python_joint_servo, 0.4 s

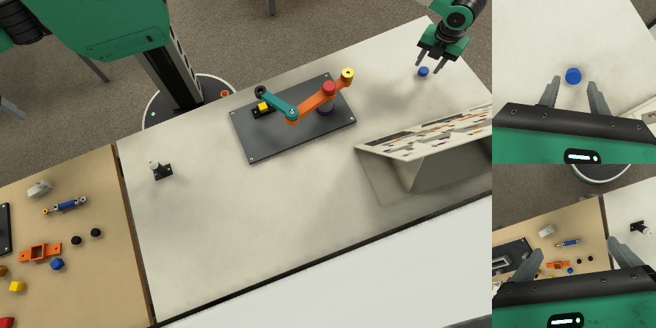R joints 113 65 -79 125 118 -109 67, 399 -290 321, 0 0 -100, 0 100 0, 110. L joints 97 84 -111 49 101 -80 -86, 416 876 48, 1 -1 -100, 77 64 0, 46. Torso joints 561. Camera 899 310 891, -36 -5 -93, 23 96 -14
right.servo_j([1.977, 1.126, -1.380, 2.189, 2.058, -1.906, 1.165])
right.gripper.move(0.110)
left.servo_j([1.688, 1.472, -1.931, 0.859, 1.755, -1.390, -1.510])
left.gripper.move(0.046)
torso.move(0.561)

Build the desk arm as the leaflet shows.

left.servo_j([1.670, 1.471, -1.934, 0.858, 1.768, -1.375, -1.504])
